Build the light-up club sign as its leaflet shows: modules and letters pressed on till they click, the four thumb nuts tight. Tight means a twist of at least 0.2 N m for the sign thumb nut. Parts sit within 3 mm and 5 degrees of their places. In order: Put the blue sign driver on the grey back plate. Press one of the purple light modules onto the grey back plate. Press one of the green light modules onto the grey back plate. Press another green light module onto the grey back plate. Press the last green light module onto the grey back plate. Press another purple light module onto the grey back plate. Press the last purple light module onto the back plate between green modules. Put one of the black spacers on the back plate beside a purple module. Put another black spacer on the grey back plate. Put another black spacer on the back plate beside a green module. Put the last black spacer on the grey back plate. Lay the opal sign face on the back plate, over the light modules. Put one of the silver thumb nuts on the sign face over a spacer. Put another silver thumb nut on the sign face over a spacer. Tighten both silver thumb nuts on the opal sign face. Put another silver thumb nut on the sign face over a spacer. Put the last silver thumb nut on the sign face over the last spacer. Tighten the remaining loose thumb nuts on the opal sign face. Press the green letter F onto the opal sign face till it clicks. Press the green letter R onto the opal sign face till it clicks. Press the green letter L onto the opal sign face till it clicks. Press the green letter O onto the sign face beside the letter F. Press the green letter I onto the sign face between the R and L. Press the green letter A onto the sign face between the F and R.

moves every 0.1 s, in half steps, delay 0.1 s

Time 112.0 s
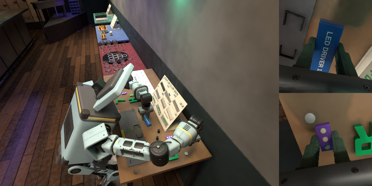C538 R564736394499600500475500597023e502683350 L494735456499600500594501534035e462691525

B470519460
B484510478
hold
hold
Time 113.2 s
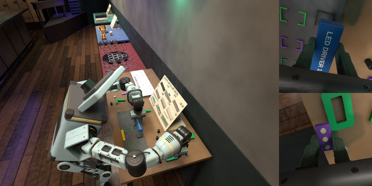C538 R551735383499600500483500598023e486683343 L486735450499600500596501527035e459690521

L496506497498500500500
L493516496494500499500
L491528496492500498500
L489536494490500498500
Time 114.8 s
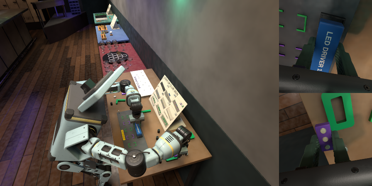C538 R551735383499600500483500598023e486683343 L484748448500600493596501527035e458699525

L500512502
L500508502
L499504504
L500504502508500502500
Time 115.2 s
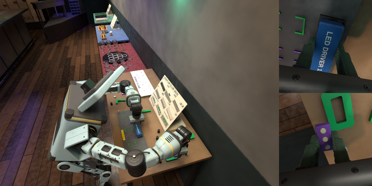C538 R551735383499600500483500598023e486683343 L484749448500600494596501527035e458700525

L500506500514500503500
L500504500510500502500
hold
L500502502
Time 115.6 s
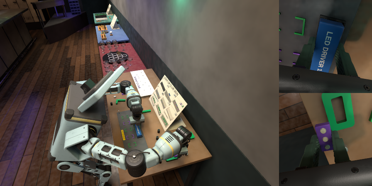C538 R551735383499600500483500598023e486683343 L484750448499600500596501527035e459699522

hold
hold
L500504500
L500506500
L500508500
L500510500
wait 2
L500502500
L498496500
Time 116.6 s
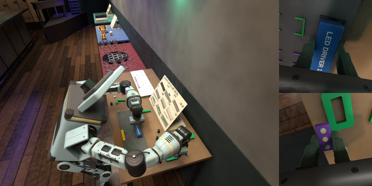C538 R551735383499600500483500598023e486683343 L484750448499600500596501527035e459699522

L500490498495500497500
L503488496487500495500
L502498498e494502519
L500508500e499498506
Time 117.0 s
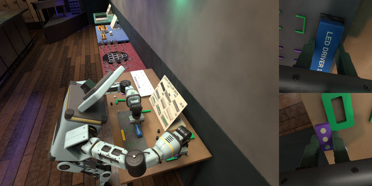C538 R551735383500600500483500598023e486683343 L484749448501600494596501527035e458700524

L500508502
hold
L500508502505500503500
L500510502511500504500
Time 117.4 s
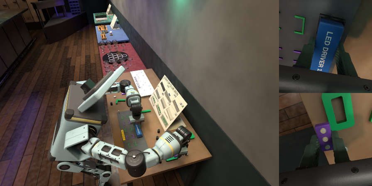C538 R551735383499600500483500598023e486683343 L484750448500600496596501527035e458699523

L500514500510500502500
L500514500
L500516500
hold
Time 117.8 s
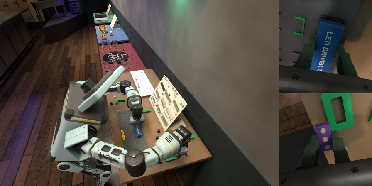C538 R551735383499600500483500598023e486683343 L484750448498600500596502527035e459699521

hold
L498506500
L498498500
L500496500
L502496500
hold
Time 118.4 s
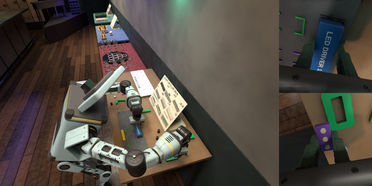C538 R551735383499600500483500598023e486683343 L484750448499600500596501527035e459698521

hold
hold
L502498500
L502500502
L502502502
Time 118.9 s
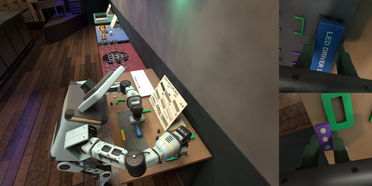C538 R551735383499600500483500598023e486683343 L484750448499600500596501527035e459698521

L500506500
L500510500
L500514500
L500514500
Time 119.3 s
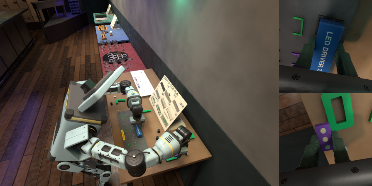C538 R551735383500600500483500598023e486683343 L484750449499600502596500527035e459698521

hold
hold
L500504500
L500498500
L500496498
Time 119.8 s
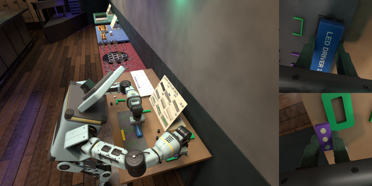C538 R551735383499600500483500598023e486684343 L484750449499600501596501527035e459699521

hold
hold
hold
L498498500
hold
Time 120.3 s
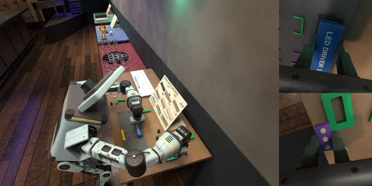C538 R551735383499600500483500598023e486683343 L484750448499600500596501527035e459699521

hold
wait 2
L502500500
L500502500
L500504500
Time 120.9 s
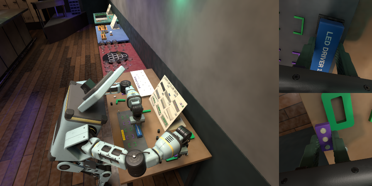C538 R551735383499600500483500598023e486683343 L484750448499600500596501527035e459699521

L498504498
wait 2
L500500498
hold
L502500498
hold
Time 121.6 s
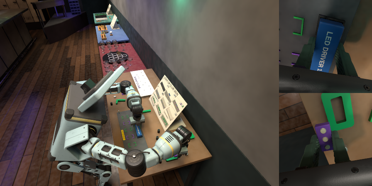C538 R551735383499600500483500598023e486683343 L484750448499600501596501527035e459699521

L502498500
hold
L500498500
hold
L498500502
hold
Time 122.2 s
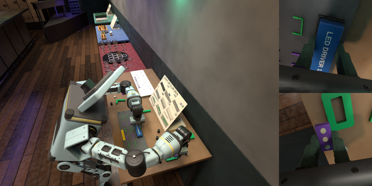C538 R551735383499600500483500598023e486683343 L484750448499600500596501527035e459699521

L498500500
hold
L498498498
hold
L498500498
L500506498
L500510500
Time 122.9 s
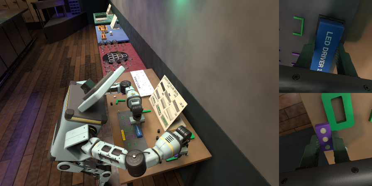C538 R551735383499600500483500598023e486683343 L484751448499600501596501527035e459699521

hold
L500502500
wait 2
L500502500500498500515
L500502500500498500511
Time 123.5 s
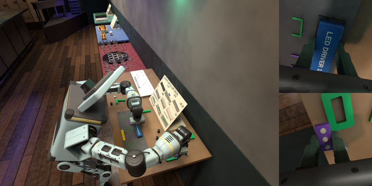C538 R551735383499600500483500598023e486683343 L484752448499600500596501527035e459700521

hold
hold
R495500503 L500490500
R486502507 L500472500
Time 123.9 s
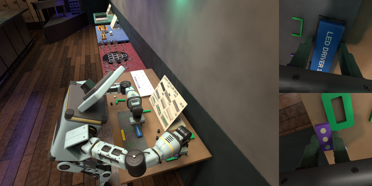C538 R551735383499600500483500598023e486683343 L484752448499600500596501528046e459700521

R472502515 L493460513500498500500
R459502522500498498500 L480458539500494500500e490474539
R452500527 L466466564500486500500e478476569
R446500532500498500500 L459474581500478500500
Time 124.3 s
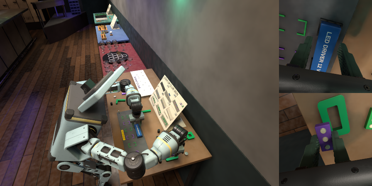C538 R542736388501600500482500598023e483683339 L480743456499600500594501533046e457695530

R444502533502498500500 L453482590500472502500
R443504531502498500500 L450488592502468502500
R443500531500498498500 L452488592502468500500
R443498531500498498500 L450490592502470500500
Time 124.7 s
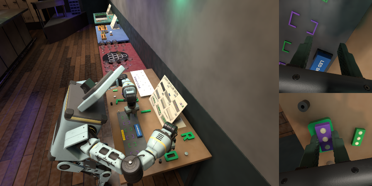C538 R530736395502600500480500598023e481683335 L470739476500600500585500553046e446694549

R443498531500498500500 L450492594500470502500e429494587
R444500533500498500500e496492497 L452492592500470502500
R444500533500498500500e496490497 L452494592502472502500
R443498531500496500500e500492502 L452494592502472500500
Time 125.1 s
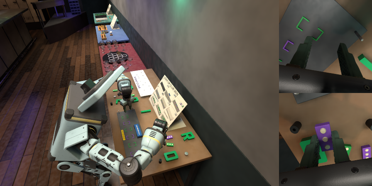C538 R518736402503600500479500598023e480682334 L459738497499600500571501571046e430693567

R443500531e502498502 L450494592502472500500
R444498533502498498500e503494507 L452494594500472500500
R442500533e503492507 L452496594500474502500
R442500533500498498500 L450496592500474502500
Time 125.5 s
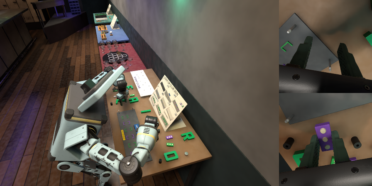C538 R507736408504600501477500597023e480680335 L450737515500600500556500583046e405693581

R443500531 L451498590502472500500
R444500531500498500500 L452498592502472500500
R444500531502496500500 L452498592502472500500
R442502533 L452500592502472500500
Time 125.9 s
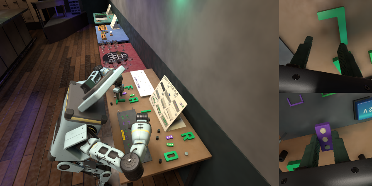C538 R492736416505600501475500597023e482679339 L438736537500600500535500594046e379694585

R442504533500498500500 L452500592502472500500
R444504531500498498500e513486533 L452502594500470500500
R444504531e513482537 L452504592500470500500
R443508531500498500500 L452504592502470500500
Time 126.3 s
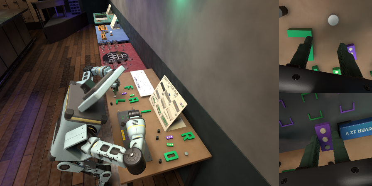C538 R481737422506600502474500597023e485676346 L429736556500600499516501599046e355694582

R444512531500496500500 L455506591502468500500e429506477
R447518530 L455510589502466500500
R456526526502498498500 L459516577502468500500
R472532517 L467520559502476500500
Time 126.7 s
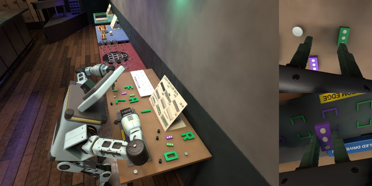C538 R468741430507600502472500596023e489676356 L418739577500600500488500599046e341695577

R486532507 L480522537500486500500
R496524501 L493524515500494500500
R500514500 L499522504
R500508498 L500512500
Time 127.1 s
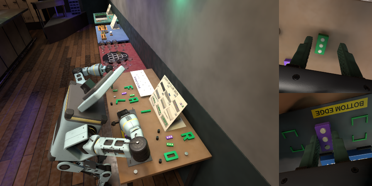C538 R467746431507600502472500596023e491679359 L415744582500600500482500598046e338695575

L500504500
hold
R500500500
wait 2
R508494502 L518514500
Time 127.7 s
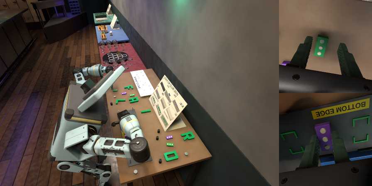C538 R467747430507600502472500596023e491679359 L415744582500600500482500598046e338694575

R514488503500502500500 L535526501500502500500
R520492502 L535528501
R522500503500502498500 L527526499
R514508501 L515528499
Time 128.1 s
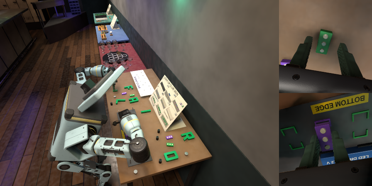C538 R470745431507600502473500596023e490679358 L421749582499600500483500599046e345695578

R504512501 L504526501
R500510502 L500520500
L500514500
hold
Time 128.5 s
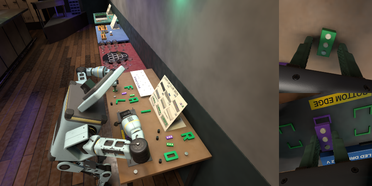C538 R471747431508600502473500596023e491680358 L423755582499600500483500599046e345695579

hold
hold
R500506498e498494502 L500500500500500500460
R500514498500500502500e500500502 L500500500500500500460
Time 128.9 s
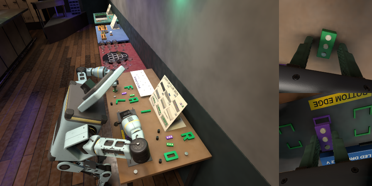C538 R471748431508600502473500596023e491679358 L423755582500600500483500599042e345695579

R500514500e502506502 L500500500500500500460
R502510500e501508504 L500500500500500500472
R500512500
R498510500
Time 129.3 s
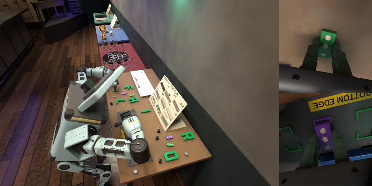C538 R471751431507600502473500596023e491681358 L423755582500600500483500599023e345694579

R496506499
R496502499
R498502500496500509500
R500506500494500517500
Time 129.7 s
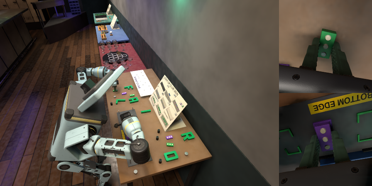C538 R471752431504600501473500596023e491682358 L423755582500600500483500599023e345694579

R500508500
R500506500499502504500
hold
hold
R500502500
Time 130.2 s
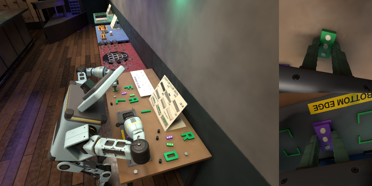C538 R471752431500600500474500596023e491683359 L422755582500600500483500599023e345694579

R500500500
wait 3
R500500500500500502515
R500500500500500502510
hold
hold
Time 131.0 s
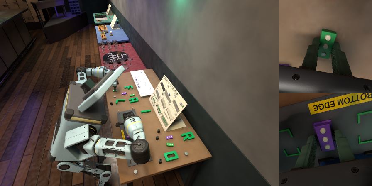C538 R471752431499600499474500596033e491683359 L422755582500600500483500599023e345694579

R500496500 L500492498
R500492500 L504478493
R500484500 L512470474
R500478500 L524470446500500498500
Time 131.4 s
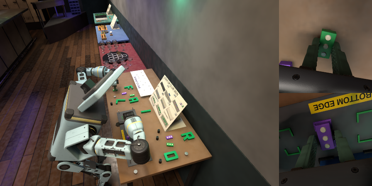C538 R471750431499600499474500596033e491682358 L424750578500600500483500599023e346694579

R501474496 L534474425500498498500
R504472489 L538480414
R508474481 L540484406500498500500
R507478477 L538484404500498498500
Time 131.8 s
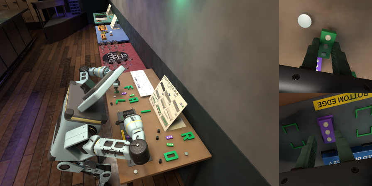C538 R472744429499600499474500596033e490679355 L431746561501600501482499598023e357695583

R507484475 L538486404498498498500
R508486471 L536490403498498498500
R510488471e483492464 L536490405e597498506
R510490471 L536490403500498500500e608492502
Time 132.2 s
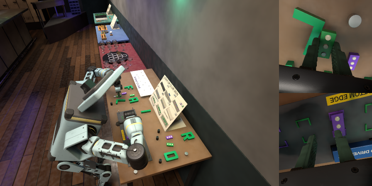C538 R473741423499600500474500596033e486678347 L439743540502600501480499598023e376696585

R508490469 L536490403500496498500
R510490469 L534494403
R510492469 L532494403498498498500
R508494469 L532494403e616492463
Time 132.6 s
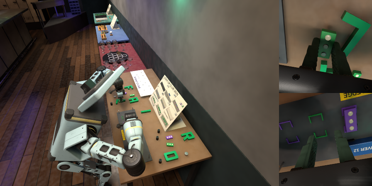C538 R476739415499600500474500596033e483678340 L448741516504600501478499598023e402695582

R508494469 L532494403498498498500e614490452
R510494469 L531494402500498498500e612488442
R510494469 L531496402500498498500e606490434
R508496469 L529496402500498498500e599494427
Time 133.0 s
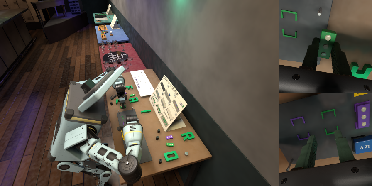C538 R478738409499600500474500596033e478680333 L454740497505600502477499597023e427692569

R508496469 L529496402498498498500e588490422
R510496469 L529498402498498498500
R510496469 L527500401500498498500
R510498469 L525502401500498498500
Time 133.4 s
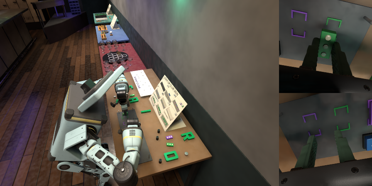C538 R480737402499600500473500596033e474681326 L460740475506600502475499597023e446691550

R509498467 L525504401498498498500
R509498467 L525508401498498498500
R508498471 L521514410500498498500
R509498477 L517520428500498498500e525500428
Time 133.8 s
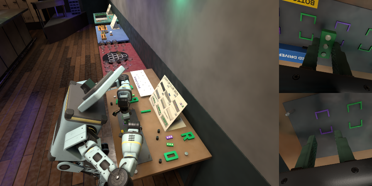C538 R482736395499600500473500596033e468684320 L465742453507600503473499596023e457691529

R506500483 L512524453
R504500489 L504524480
R501500494 L500520498
R500500498 L500512502
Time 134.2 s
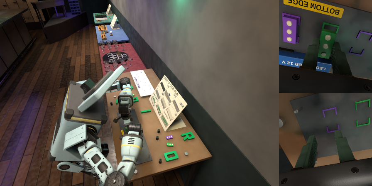C538 R482736393499600500474500596033e466684318 L466747447507600503473499596023e458693523

R500500498 L500506502
hold
hold
hold
L501506504
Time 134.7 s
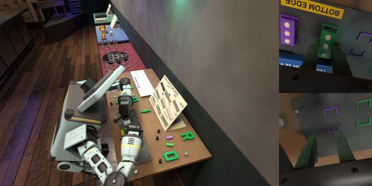C538 R483736392499600499474500596033e466685318 L466748447507600503473499596023e458693523

L503512507
L503512505
L502512502
L500512500500498500500
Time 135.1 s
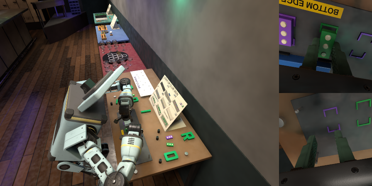C538 R483736392499600499474500596033e466685318 L467751448507600503473499596023e458695524

L498510500
L496506499
L496502499
L498502500496500507500
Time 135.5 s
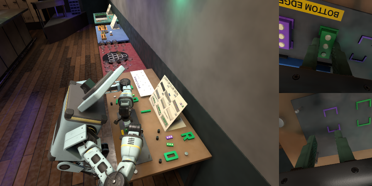C538 R483736392499600499474500596033e466685318 L466752448507600502472500596023e458696524

L500504500495500515500
L500506500497500514500
L500508500
hold
